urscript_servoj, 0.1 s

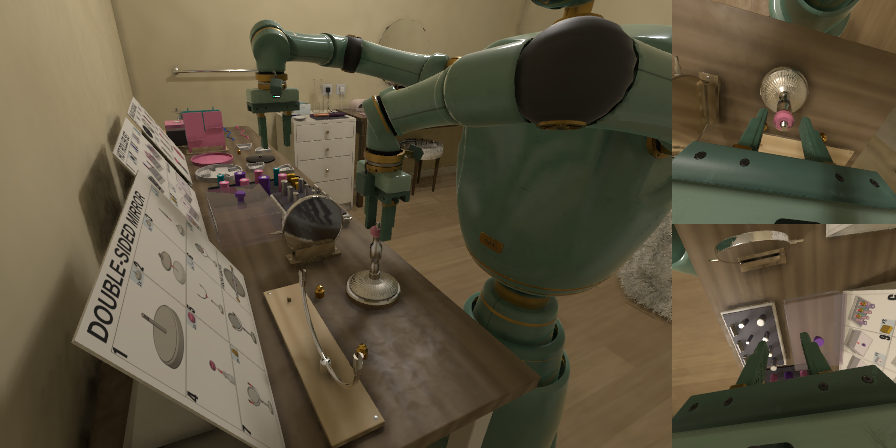R joints 123 63 -108 96 -117 114 -99, 494 -385 254, 0 0 -100, 100 5 0, 45. L joints 111 0 -106 97 125 -87 120, 393 -68 152, 0 0 -100, 0 100 0, 45. Torso joints 286. Camera 721 429 459, -39 -80 -45, -90 43 2
servoj([2.1507, 1.1072, -1.8774, 1.6759, -2.0396, 1.9846, -1.7310]) # right
rq_move(151) # right
servoj([1.9385, -0.0064, -1.8464, 1.7005, 2.1805, -1.5120, 2.0951]) # left
rq_move(151) # left
set_torso([0.286])

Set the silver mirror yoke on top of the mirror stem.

servoj([2.1511, 1.1078, -1.8773, 1.6770, -2.0397, 1.9847, -1.7305]) # right
servoj([1.9728, 0.0005, -1.8292, 1.7069, 2.2227, -1.5302, 2.0953]) # left
